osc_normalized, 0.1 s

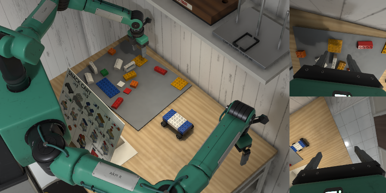R 655 -412 322, 0 0 -100, 0 -100 0, 110. L 645 411 97, 0 -1 -100, 28 -96 1, 63. Base. Camera 117 -1002 1580, 22 59 -78, 90 -42 -6

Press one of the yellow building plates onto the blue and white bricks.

[0.000, 0.002, 0.000, 0.000, 0.000, 0.000, -1.00, 0.002, 0.011, -0.050, 0.009, 0.008, 0.022, -0.14, 0.000, 0.000, 0.000]
